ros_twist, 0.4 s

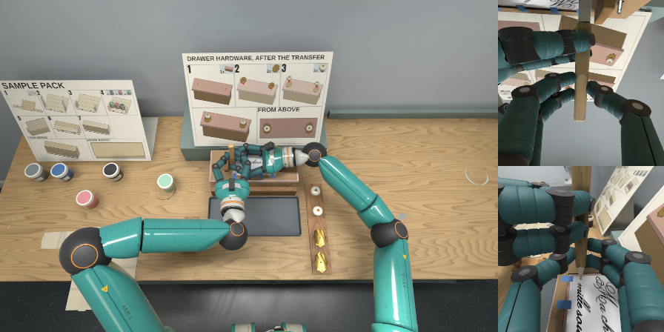R 617 123 177, -1 98 -20, 100 1 0, 8, tips 0 -13 144, 12 12 145, -12 11 145. L 612 127 228, 98 4 -20, -4 100 1, 10, tips 0 14 145, 12 -13 146, -12 -13 146. Base. Camera 248 78 956, 42 0 -91, 0 -100 0

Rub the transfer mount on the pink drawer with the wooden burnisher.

right_twist: {linear: {x: 0.002, y: 0.002, z: -0.001}, angular: {x: 0.00, y: 0.00, z: 0.00}}
right_gripper: {position: 0.000}
right_thumb: {thumb_x: 0.000, thumb_y: 0.000, thumb_z: 0.000}
right_index: {index_x: 0.000, index_y: 0.000, index_z: 0.000}
right_middle: {middle_x: 0.000, middle_y: 0.000, middle_z: 0.000}
left_twist: {linear: {x: 0.003, y: 0.005, z: -0.002}, angular: {x: 0.00, y: 0.00, z: 0.00}}
left_gripper: {position: 0.000}
left_thumb: {thumb_x: 0.000, thumb_y: 0.000, thumb_z: 0.000}
left_index: {index_x: 0.000, index_y: 0.000, index_z: 0.000}
left_middle: {middle_x: 0.000, middle_y: 0.000, middle_z: 0.000}
cmd_vel: {linear: {x: 0.000, y: -0.001}, angular: {z: -0.001}}
